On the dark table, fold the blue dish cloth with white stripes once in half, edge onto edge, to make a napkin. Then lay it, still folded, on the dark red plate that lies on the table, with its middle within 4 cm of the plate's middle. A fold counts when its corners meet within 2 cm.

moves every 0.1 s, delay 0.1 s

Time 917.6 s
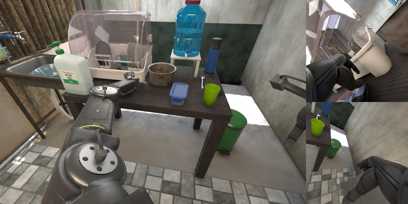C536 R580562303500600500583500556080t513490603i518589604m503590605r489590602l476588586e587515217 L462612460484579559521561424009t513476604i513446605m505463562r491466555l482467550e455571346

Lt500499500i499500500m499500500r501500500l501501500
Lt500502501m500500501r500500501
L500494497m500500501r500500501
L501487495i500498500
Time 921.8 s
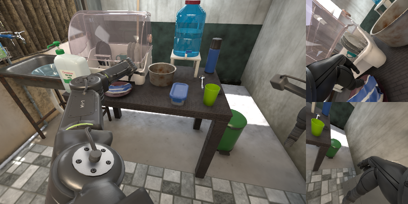C536 R580562303500600500583500556080t513490603i518589604m503590605r489590602l476588586e587515218 L460602451480593532505534406009t513476605i513446605m505463562r492466556l483468550e444561344

hold
L481497492499501498500
L463496486498502496500
L447495481497503494500
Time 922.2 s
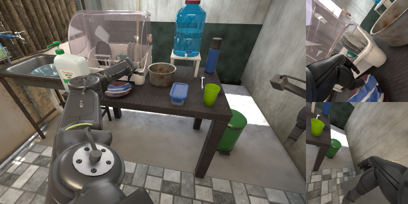C536 R580562303500600500583500556080t513490603i518589604m503590605r489590602l476588586e587515217 L458602450481593532505533406009t513476605i513446605m505463562r492466556l483468550e443561344

L443495479496504493500
L442494478495504493500
L443494478495503493500
L442494478496503493500
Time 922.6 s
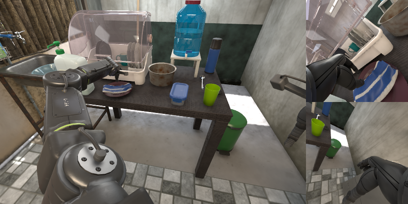C536 R580562303500600500583500556080t513490603i518589604m503590605r489590602l476588586e587515217 L440601444489595528503529404009t513476605i513446605m505463562r492466556l483468550e431554338

L445495480496503494500
L459495485
hold
hold
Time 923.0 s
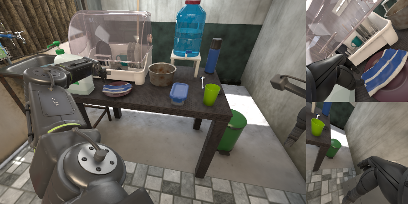C536 R581562303500600500583500556080t513490603i518589604m503590605r489590602l476588586e588515218 L424600439495597525502525403009t513476605i513446605m505463562r492466556l483468550e424549332

L499499498500500499500
hold
hold
hold
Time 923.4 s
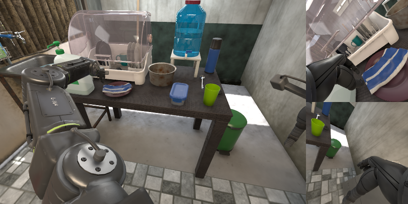C536 R581562303500600500583500556080t513490603i518589604m503590605r489590602l476588586e587515217 L423599438496597524502524403009t513476605i513446605m505463562r492466556l483468550e423549331

hold
L520504504498503506500t500503500i500497500
L539509509497505511500
L556514514496507515500t500504500i500495500
L561515516496507516500i500497500
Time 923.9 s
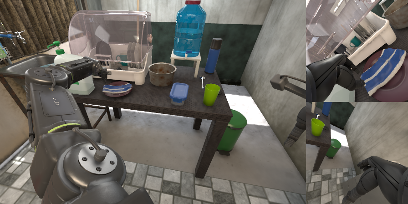C536 R581562303500600500583500556080t513490603i518589604m503590605r489590602l476588586e588515218 L426600439494597524500524403011t513477605i513445605m505463562r492466556l483468550e425550333

L562516516495507516500t500504500i500496500
L559516515495507516500
L549516511496506514500t500503500
L537517507498505511500
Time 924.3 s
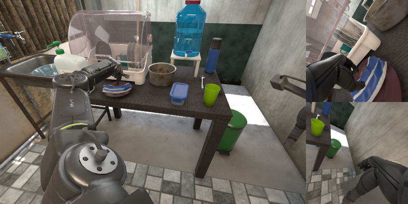C536 R580562303500600500583500556080t513490603i518589604m503590605r489590602l476588586e587515217 L447606445477595519487516402018t513482605i513439605m505463562r492466556l483468550e437558341

L527517504499504508500
L521517502499503506500
L515512501499502504500
hold
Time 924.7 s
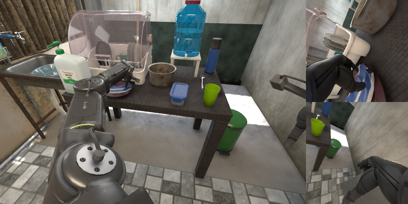C536 R580562303500600500583500556080t513490603i518589604m503590605r489590602l476588586e587515217 L457612447467593518481512403020t513483605i513439605m505463562r492466556l483468550e447564345

hold
hold
hold
hold
L500504498501500500500
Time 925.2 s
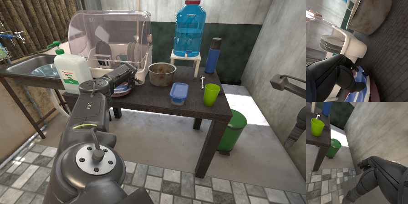C536 R580562303500600500583500556080t513490603i518589604m503590605r489590602l476588586e587515217 L459614448466592517480511403020t513483605i513439605m505463562r492466556l483468550e450565346

L500508498
L500510498
L500508499t500502500i499497500
L500505500500498500500
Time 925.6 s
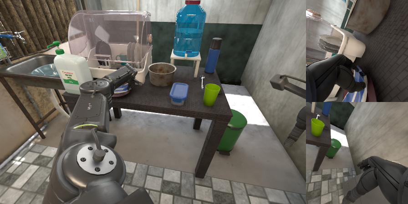C536 R580562303500600500583500556080t513490603i518589604m503590605r489590602l476588586e587515217 L459616448466592518480511403020t513483605i513439605m505463562r492466556l483468550e450566345

L500502500499496500500t500502500
L499500501499494500500t500503500i500497500
L499500501498493500500i500498500
L499499502499494500500t501506500i500496500
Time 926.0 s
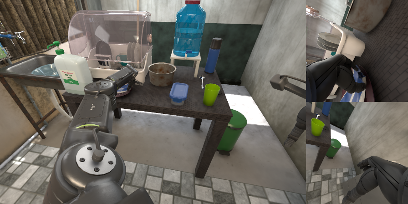C536 R580562303500600500583500556080t513490603i518589604m503590605r489590602l476588586e587515217 L459617448465592515484510402024t512485605i512435605m505463562r492466556l483468550e453567346

L499499501499494501500i500498500
L499499501499495501500t502509500i500495500
L500499501499495500500
Lt502507499
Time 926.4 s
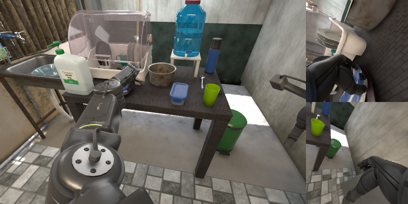C536 R580562303500600500583500556080t513490603i518589604m503590605r489590602l476588586e587515217 L459618449464592511490508401032t512492604i512430605m505463562r492466556l483468550e460567348

hold
Lt502502500
hold
Lt502500501
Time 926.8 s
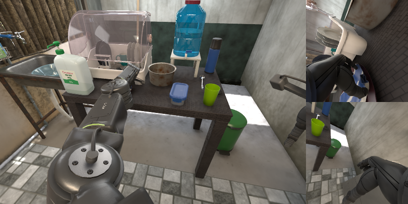C536 R580562303500600500583500556080t513490603i518589604m503590605r489590602l476588586e587515217 L459618450464593510492508401037t512496604i512429605m505463562r492466556l483468550e467567348

Lt501499500
Lt501498500
L500498497
L499495497t501497500
L499492497500501501500t501496500i500504500
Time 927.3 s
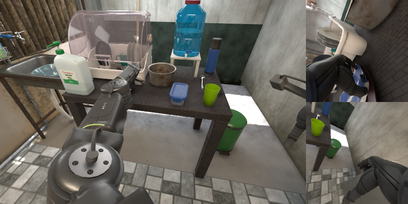C536 R580562303500600500583500556080t513490603i518589604m503590605r489590602l476588586e587515217 L459617450464593510492508401036t513495604i512429605m505463562r492466556l483468550e466567348

L501491494499505500500t500494500i500505500
L503492491498510501500t499495500i500505500
L503493488497513500500t499495500i500505500
L503493488497513500500t499496500i500505500e471491495
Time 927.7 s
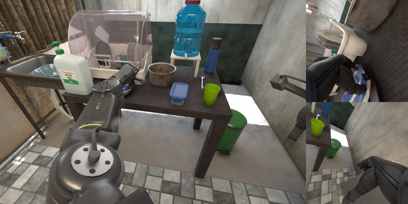C536 R580562303500600500583500556080t513490603i518589604m503590605r489590602l476588586e587515217 L459615449463592511486506401027t513489604i512434605m505463562r492466556l483468550e460566348

L502495491497510500500t500496500i500504500
L501496494t500496500
Lt500498500i500503500r500500499
Lt501494499i501508499m500500498r500500498l500499499
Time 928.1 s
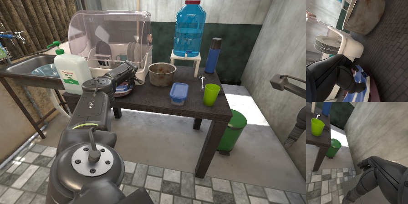C536 R580562303500600500583500556080t513490603i518589604m503590605r489590602l476588586e587515217 L460614446464593512476504403021t512484604i513438605m505464562r492466556l483468550e452564346

Lt500499500i500501500m500499500r500500499l500499500
Lt500501500m500500501r500500501l500500501
L500502498501501502500t500501501r500500501
L500507498502503506500
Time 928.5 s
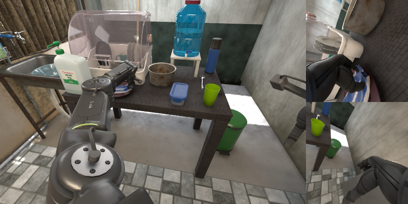C536 R580562303500600500583500556080t513490603i518589604m503590605r489590602l476588586e587515217 L460614446464593512476503403018t513483604i513440605m505463562r492467555l482467550e452564346

L501510498502504507500
L501510498i500499500
L500507498501500502500t500501500i500498500
L500503499500496501500t500500499i500499500
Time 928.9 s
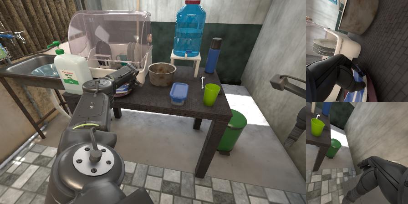C536 R580562303500600500583500556080t513490603i518589604m503590605r489590602l476588586e587515217 L460617446459590515472503404018t513482605i513440605m505464563r492466556l482467550e452565346

L499500501500494500500t500503500i500497500
L500499502500494500500t500501500i500499500
L500499503500494500500t500505500i500494500
L499499503500495500500t500501500i500497500
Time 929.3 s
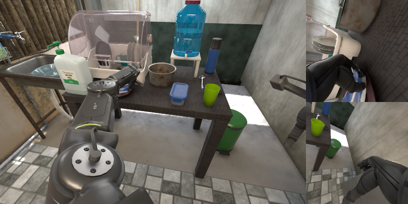C536 R580562303500600500583500556080t513490603i518589604m503590605r489590602l476588586e587515218 L460618447458590513477503403021t513484604i513438605m505464563r492466556l482467550e455566347

L499499502500495500500t500505500i500492500
L499499502501495500500i500493500
hold
Li500497500
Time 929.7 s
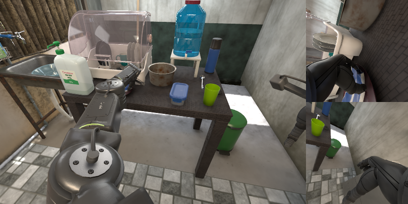C536 R580562303500600500583500556080t513490603i518589604m503590605r489590602l476588586e587515218 L460618449458590510483504401029t512489604i512430605m505464563r492466556l482467550e462567348

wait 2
Li501500500
Li501501500
L500498498i501502500
L500495498
L500490498501499499500t500498500i500504500
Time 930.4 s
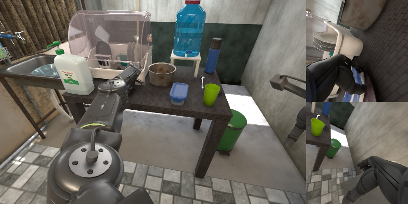C536 R580562303500600500583500556080t513490603i518589604m503590605r489590602l476588586e587515217 L460618449458590510484504401031t512490604i513429605m505464563r492466556l482467550e464567348

L498480498504498494500t500497500l500500499
L497472498508497488500t500492500i500508500m500500498r500500498l500500498
L495467499511496483500t500496500i500504500m500499500r500499500l500500499
L496467499511496482500t500497500i500504500m500500499
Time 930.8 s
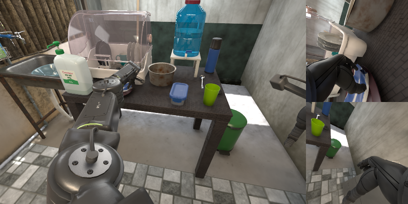C536 R580562303500600500583500556080t513490603i518589604m503590605r489590602l476588586e587515217 L459613449462592513487508401025t513486604i513434605m505464562r492466555l482467549e457565347

L498476499508497487500t501492499i501508499m500500499r500500499l500500499
Lt500501500i499500500m500500501r500501500l500500501
L500495498m500500501
L499498498501500499500r500500501
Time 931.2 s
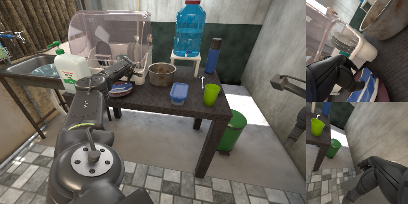C536 R580562303500600500583500556080t513490603i518589604m503590605r489590602l476588586e587515217 L459605450476595521492520402015t513480604i513441605m505463561r492466555l482467549e448562345

Li500498500
hold
Lt500499500
L491497498500500498500i500501500
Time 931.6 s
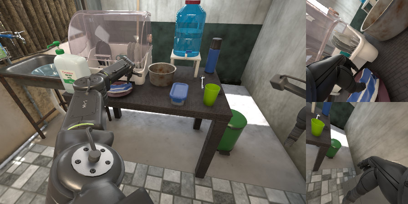C536 R580562303500600500583500556080t513490603i518589604m503590605r489590602l476588586e587515217 L459605450477595521493520402022t513484604i512437605m505463562r492466555l482467550e447561345

L477494498501500495500i500500501
L463491498501501492500t500498500i500501500
L455490499502501491500t501493499i501506499m500500499r500500499l500500499
L452490499502501491500t500498500i500504500m500500501r499500500l501500500
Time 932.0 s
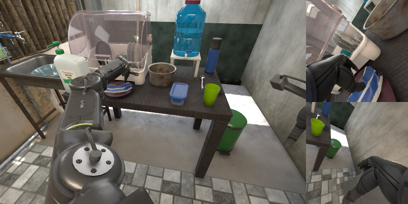C536 R580562303500600500583500556080t513490603i518589604m503590605r489590602l476588586e587515217 L455604450479595522493521402021t513483604i513436606m505463562r492466556l482467550e444560344

L453490499502501491500t500497500i500504500m500500501
L455489498501501491500t500494499i500507499m500500498r500499498l500500498
L458489498501501492500t500499500i500502500m500500499r501500500l500500501
L463490498502500493500t500502500i500498500m500500501r500500501l500500501e530501512
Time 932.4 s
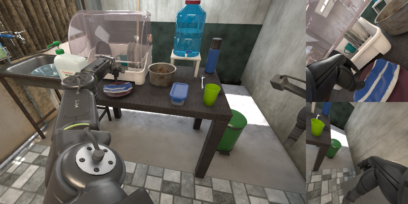C536 R580562303500600500583500556080t513490603i518589604m503590605r489590602l476588586e587515217 L439601450491597523494523403012t513478604i513443605m505463562r491466555l482467549e440559342

L476496496501500495500e535498513
Lm500500501
hold
hold
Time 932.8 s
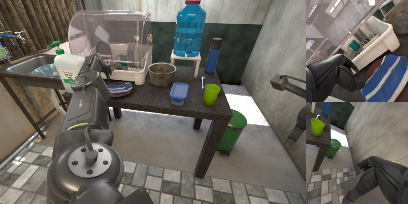C536 R580562303500600500583500556080t513490603i518589604m503590605r489590602l476588586e587515217 L430600450498597524495524403015t513480604i513441605m505463563r491466556l482467550e449559346

hold
hold
hold
L500499497500500500500
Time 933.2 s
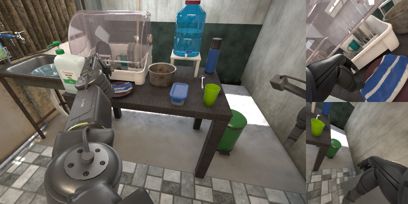C536 R580562303500600500583500556080t513490603i518589604m503590605r489590602l476588586e587515217 L430600450498597524495524403015t513480604i513441605m505464563r491466556l482467550e451558346

L501498498500500501500t500502500i500499500e493504498
L510500500499500505500e477508492
L523505499498500510500
L537512498497501514500t500502500i500498500
L546516497496502516500
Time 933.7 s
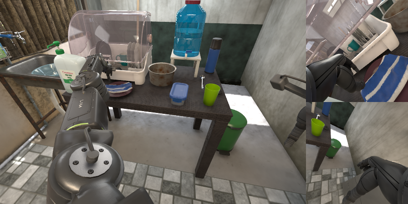C536 R580562303500600500583500556080t513490603i518589604m503590605r489590602l476588586e587515217 L432600451493597523495523403017t513481604i513440605m505464563r491466556l482467550e445559345

L551517498495502518500t500502500i500497500
L554517499495501519500
L552518500496501520500
L547522501496501519500
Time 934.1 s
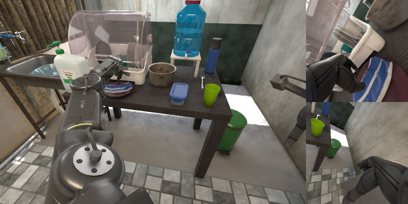C536 R580562303500600500583500556080t513490603i518589604m503590605r489590602l476588586e587515217 L446606450475595518489516402020t513483604i513437605m505464563r491466556l482467550e447561345

L538525501497501516500
L524524500498500510500
L511520498
L503514497
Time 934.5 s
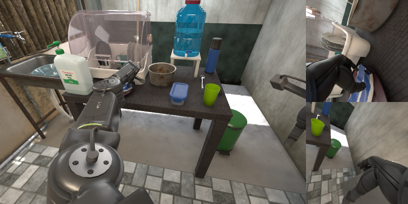C536 R580562303500600500583500556080t513490603i518589604m503590605r489590602l476588586e587515217 L459614451458589515486510402021t513484604i513437605m505464563r491466556l482467550e461566348

L500510497t500503500i500498500
L500505497499499500500
L500502496499498500500t500504500i500497500
L500499495498497500500e518498501
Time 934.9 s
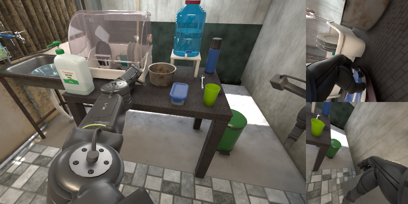C536 R580562303500600500583500556080t513490603i518589604m503590605r489590602l476588586e587515217 L460618451456589515486509401023t512485604i513436605m505464563r491466556l482467550e467568348

L500499495t501506501i499496501e514499500
L500499495498498500500t502506501i500496500e510498500
L500499495498498501500t502507501i500495500e504499499
L499499494t503506500i500495500e502501501
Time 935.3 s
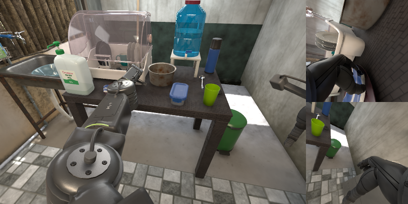C536 R580562303500600500583500556080t513490603i518589604m503590605r489590602l476588586e587515218 L460618450456589512488507401029t511489604i512432606m505464563r491466556l482467550e471567348

L499499495499498500500t503505500
Lt503504500
L500499496500499500500t503503500
Li501500500
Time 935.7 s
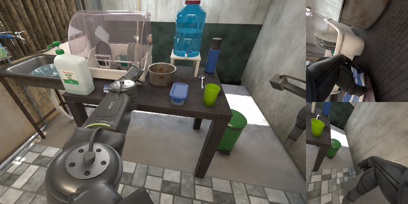C536 R580562303500600500583500556080t513490603i518589604m503590605r489590602l476588586e587515218 L460618449455589509490506401036t511493605i512427606m505464563r491466556l482467550e472567349

Lt504501500i501501500
hold
Lt504500500i500502500
hold
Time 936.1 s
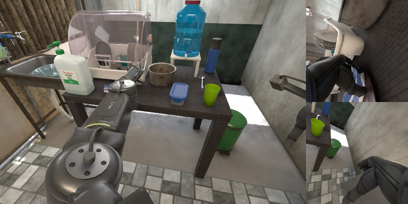C536 R580562303500600500583500556080t513490603i518589604m503590605r489590602l476588586e587515218 L460618449455589509491505401036t512494604i513428606m505464563r491466556l482467550e472567349

hold
Lt504499500
hold
L499498498
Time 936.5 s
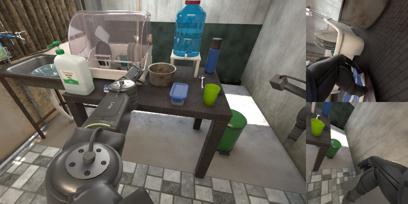C536 R580562303500600500583500556080t513490603i518589604m503590605r489590602l476588586e587515218 L460618449455589509491505401035t513494604i513429606m505464563r491466556l482467550e472567349

L499493498t503498500
L498490500501502499500t501498500i500501500
L496488500504509498500t499493500i500506500m500500499r500500499l500500499
L494489500506516497500t498490499i500510499m500500497r500500497l501500498
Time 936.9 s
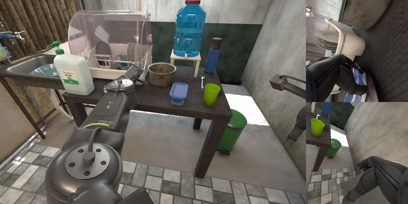C536 R580562303500600500583500556080t513490603i518589604m503590605r489590602l476588586e587515217 L460616450455589510490506401033t515492604i513430606m505464563r491466556l482467550e470566348

L492490498508521496500t498500500i500500499m499500500r501500500l501500500
L493492498508523495500t499503500i500496500m500500501r500500501l500500501
L494496498509523494500
L495499499509523494500
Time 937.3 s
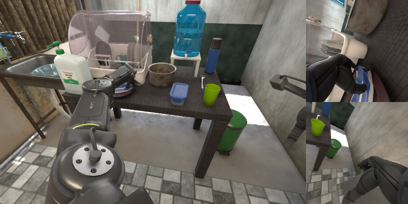C536 R580562303500600500583500556080t513490603i518589604m503590605r489590602l476588586e587515217 L458614451463589526469514406029t513489604i513432605m505464562r492466555l482467550e452565346

L494502499508523495500
L493502499508523495500
L492502500509522495500
L493502500509519496500
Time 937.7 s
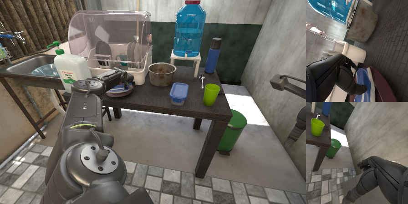C536 R580562303500600500583500556080t513490603i518589604m503590605r489590602l476588586e587515217 L457615451477588541447524419030t513490604i513431605m505463562r491466555l482467550e444564343

L494505500507513497500
L497508499
L499509499
L499507498
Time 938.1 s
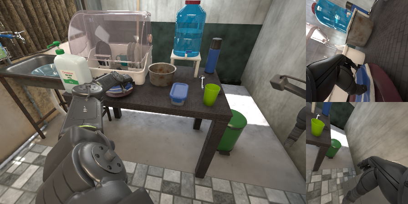C536 R580562303500600500583500556080t513490603i518589604m503590605r489590602l476588586e587515217 L456617452486585550437531429030t513490604i513431605m505463562r491466555l482467550e443568343

L500504498
hold
hold
hold
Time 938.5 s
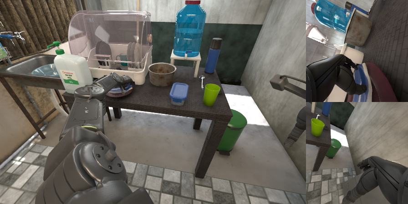C536 R580562303500600500583500556080t513490603i518589604m503590605r489590602l476588586e587515218 L455619452486585550437531429030t512490604i513431605m505463562r491466555l482467550e445570343

L500500498500500501500
L500500498499499501500t501502501i500499500
L501499498498497502500t501503501
L501499497498494502500t501504500i500498500
L501499496498492502500t501506500i500498500
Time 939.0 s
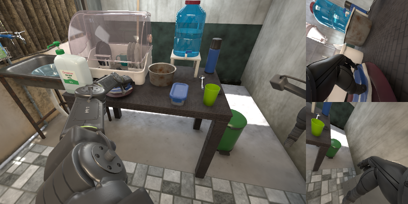C536 R580562303500600500583500556080t513490603i518589604m503590605r489590602l476588586e587515218 L455619452485586549437530428030t512489605i513430605m505463562r491466555l482467550e445569343

L501499495498492501500t502506500i500498500
L501499495498492501500t502507500i500498500
L501499495498492501500t503507500i500498500
L501500495499492501500t503507500i500497500
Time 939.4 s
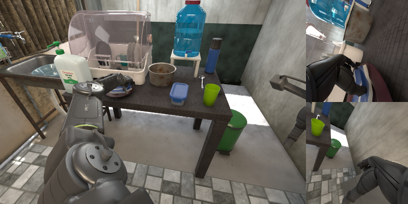C536 R580562303500600500583500556080t513490603i518589604m503590605r489590602l476588586e587515218 L456619451479587545443527422035t511494605i513428605m505463562r491466555l482467550e443566343

L502500495499493500500i500498500
L501500496
Lt504503500
L500500498500499500500
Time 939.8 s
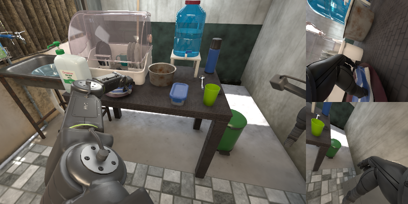C536 R580562303500600500583500556080t513490603i518589604m503590605r489590602l476588586e587515218 L456619450475587542449525418041t511498605i513426605m505463562r491466555l482467550e442564343

Lt505502499
Lt505501499
hold
Lt505500500
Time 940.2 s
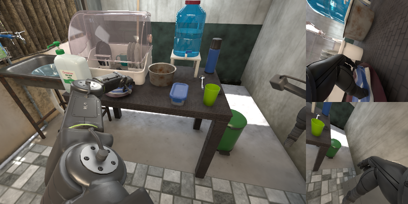C536 R580562303500600500583500556080t513490603i518589604m503590605r489590602l476588586e587515218 L456619450474587542449524417041t512498604i513426605m505463562r491466555l482467550e442564343

L501500498501501499500t502499501i500501500
L501500496503507497500t502497501
L501499494505512496500t501496501i500502500
L500499493505515497500t502494500i500504500l500500499
L500499494503514498500t502490500i500509500m500500498r500500498l501500498
